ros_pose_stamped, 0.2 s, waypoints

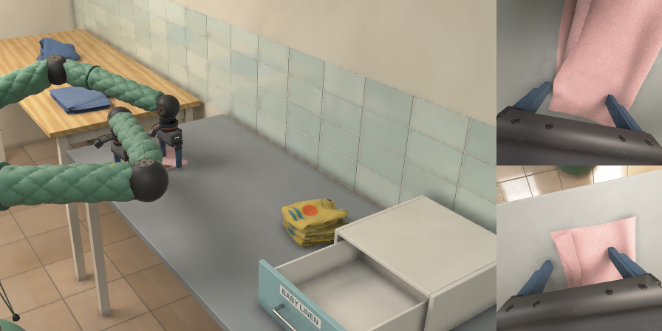R 654 -103 14, 0 -1 -100, -1 100 -1, 104. L 844 -94 14, 0 -1 -100, -1 100 -1, 104. Base. Camera -136 -1909 1020, 53 72 -45, 81 -59 1
right_pose: {position: {x: 0.6539, y: -0.1033, z: 0.0142}, orientation: {x: 0.006, y: -1.000, z: 0.006, w: 0.001}}
right_gripper: {position: 0.1038}
left_pose: {position: {x: 0.8441, y: -0.0937, z: 0.0144}, orientation: {x: 0.005, y: -1.000, z: 0.007, w: 0.000}}
left_gripper: {position: 0.1036}
base: {forward: 0.0000, left: 0.0000, turn_left: 0.000}

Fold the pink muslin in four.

right_pose: {position: {x: 0.6537, y: -0.1044, z: 0.0160}, orientation: {x: 0.006, y: -1.000, z: 0.006, w: 0.001}}
right_gripper: {position: 0.1037}
left_pose: {position: {x: 0.8439, y: -0.0947, z: 0.0175}, orientation: {x: 0.005, y: -1.000, z: 0.010, w: 0.000}}
left_gripper: {position: 0.1035}
